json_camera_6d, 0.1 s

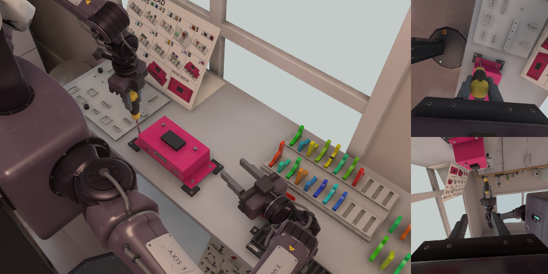R 71 79 970, -62 -57 54, -78 45 -43, 50. L -209 -102 1168, 0 63 77, 52 -66 54, 31. Base. Camera 1038, 0 -63 -77
{"right": {"position": [0.071, 0.079, 0.970], "rotation": [0.002, 0.687, 0.726, -0.781, 0.455, -0.428], "gripper": 0.050}, "left": {"position": [-0.209, -0.102, 1.168], "rotation": [-0.852, -0.406, 0.331, 0.523, -0.660, 0.539], "gripper": 0.031}, "base": [0.000, 0.000, 0.000]}

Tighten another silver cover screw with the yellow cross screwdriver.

{"right": {"position": [0.071, 0.079, 0.970], "rotation": [0.003, 0.687, 0.726, -0.781, 0.455, -0.428], "gripper": 0.050}, "left": {"position": [-0.208, -0.103, 1.169], "rotation": [-0.998, -0.049, 0.038, 0.062, -0.772, 0.633], "gripper": 0.000}, "base": [0.000, 0.000, 0.000]}
